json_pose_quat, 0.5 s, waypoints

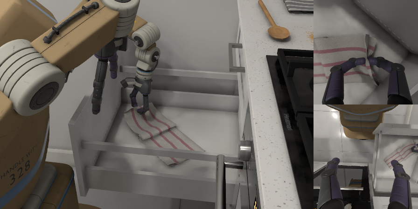R 327 44 834, -12 0 -99, 0 100 0, 126, tips 0 -74 146, 0 74 147. L 302 481 473, -16 -13 -98, -65 76 0, 1, tips 0 10 130, 0 -7 130. Camera 543 -623 1245, -13 83 -55, 99 15 0
{"right": {"position": [0.327, 0.044, 0.834], "rotation": [0.059, 0.000, -0.998, 0.000], "gripper": 0.126, "thumb": [0.000, -0.074, 0.146], "index": [0.000, 0.074, 0.147]}, "left": {"position": [0.302, 0.481, 0.473], "rotation": [0.097, 0.342, -0.934, 0.034], "gripper": 0.001, "thumb": [0.000, 0.010, 0.130], "index": [0.000, -0.007, 0.130]}}

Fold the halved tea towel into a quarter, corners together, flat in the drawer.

{"left": {"position": [0.302, 0.480, 0.479], "rotation": [0.099, 0.342, -0.934, 0.034], "gripper": 0.000, "thumb": [0.000, 0.008, 0.129], "index": [0.000, -0.004, 0.129]}}
